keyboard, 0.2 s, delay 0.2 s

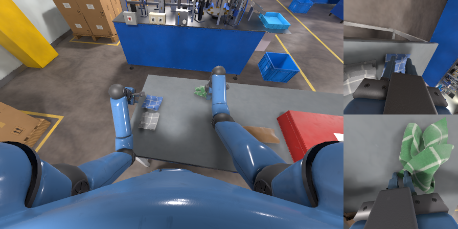R 277 667 571, 0 100 0, 14 0 99, 18. L -238 592 493, 8 85 52, 11 -53 84, 30. Base. Head 0 58. Camera 1482, 0 85 53, 100 0 0

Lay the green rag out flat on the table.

R> d1 f1 w2 x7
